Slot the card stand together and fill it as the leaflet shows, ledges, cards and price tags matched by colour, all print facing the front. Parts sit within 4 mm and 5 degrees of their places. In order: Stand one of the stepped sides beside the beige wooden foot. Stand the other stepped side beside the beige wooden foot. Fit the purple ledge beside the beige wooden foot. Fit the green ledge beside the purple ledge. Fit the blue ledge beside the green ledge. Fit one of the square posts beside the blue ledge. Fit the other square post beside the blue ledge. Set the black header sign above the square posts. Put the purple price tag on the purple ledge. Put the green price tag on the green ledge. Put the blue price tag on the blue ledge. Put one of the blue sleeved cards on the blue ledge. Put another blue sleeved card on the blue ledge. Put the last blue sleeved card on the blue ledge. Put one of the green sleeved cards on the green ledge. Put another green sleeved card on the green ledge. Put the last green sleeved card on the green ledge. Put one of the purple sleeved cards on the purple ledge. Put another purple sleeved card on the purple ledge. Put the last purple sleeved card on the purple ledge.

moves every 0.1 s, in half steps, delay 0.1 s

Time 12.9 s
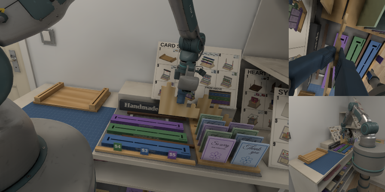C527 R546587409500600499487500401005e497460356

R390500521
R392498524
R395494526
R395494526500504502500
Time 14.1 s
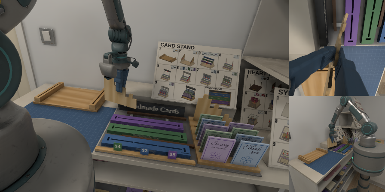C527 R476587429500600499455500411005e461450368

R398494535501536502500
R400494533501538502500
R401494531501538502500
R400492531501536502500
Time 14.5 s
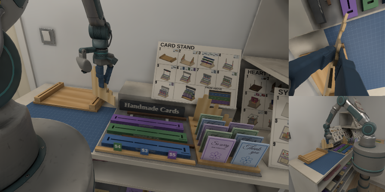C527 R457586435500600499435500424005e449451372

R401494531501536501500
R401494531502538501500
R401494531502538501500
R402494530502536501500
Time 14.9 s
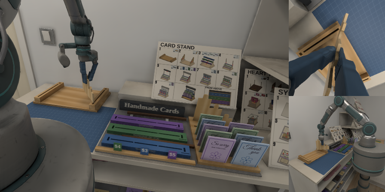C527 R433585444500600500414500449005e437454375

R401494531502536501500
R401496534502536501500
R400498537502536501500
R401498537499534502500
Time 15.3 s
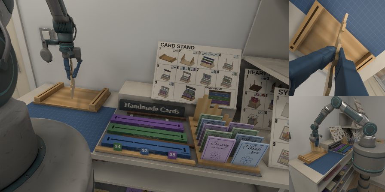C527 R411585451501600500403501475005e426459378

R400496535502532502500
R399496535502530500500
R402498533502528500500
R409502531502524502500
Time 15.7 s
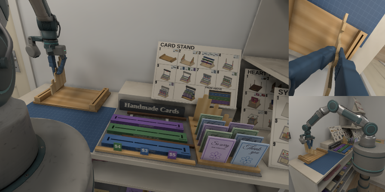C527 R389585460501600500400501499005e414469382

R418506527502518502500
R439514520502514502500
R461522512502510502500
R483522506
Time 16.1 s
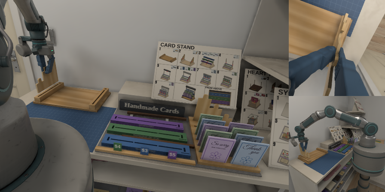C527 R373588465501600500401501512005e405481385

R496516501
R502508498
R501500496500500500500
hold
